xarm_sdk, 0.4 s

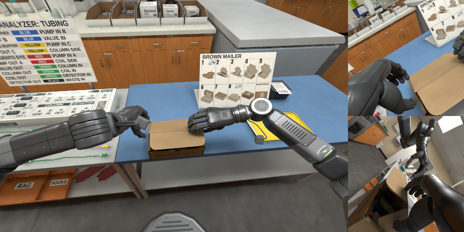R 419 -121 946, 21 57 -79, -24 82 52, 70, tips 15 4 125, 21 91 125, 4 89 125, -12 90 121, -27 90 109. L 401 84 995, 14 -26 -96, -98 8 -16, 41, tips 15 -19 125, 21 -75 126, 4 -75 125, -13 -76 121, -27 -77 110. Base. Head -3 46. Camera 86 -4 1398, 67 -3 -74, -5 -100 0
right.set_servo_cartesian([419.3, -121.0, 945.7, 146.6, 18.0, -175.2])
right.set_gripper_position(623)
right.move_thumb(15.2, 4.4, 124.6)
right.move_index(20.9, 90.7, 125.0)
right.move_middle(4.2, 88.9, 125.0)
right.move_ring(-12.3, 89.7, 121.4)
right.move_little(-27.4, 90.0, 108.9)
left.set_servo_cartesian([400.8, 84.5, 995.2, -170.3, -14.2, -97.3])
left.set_gripper_position(366)
left.move_thumb(15.2, -18.5, 124.5)
left.move_index(20.9, -75.1, 125.6)
left.move_middle(4.5, -74.6, 125.2)
left.move_ring(-12.6, -75.7, 121.4)
left.move_little(-27.0, -76.9, 109.6)
base.move(0.0, 0.0, 0.0)
head.move(-2.8, 45.9)

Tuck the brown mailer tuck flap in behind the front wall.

right.set_servo_cartesian([419.8, -121.7, 945.0, 146.6, 18.0, -175.2])
right.set_gripper_position(610)
right.move_thumb(15.5, 5.3, 124.7)
right.move_index(20.9, 88.2, 126.1)
right.move_middle(4.3, 88.3, 125.1)
right.move_ring(-12.3, 89.9, 121.3)
right.move_little(-27.7, 92.1, 108.9)
left.set_servo_cartesian([401.9, 20.1, 1001.4, -171.8, -4.5, -90.7])
left.set_gripper_position(369)
left.move_thumb(15.3, -18.4, 124.5)
left.move_index(20.9, -75.1, 125.7)
left.move_ring(-12.6, -75.8, 121.3)
left.move_little(-26.9, -77.1, 109.6)
head.move(-3.0, 45.8)
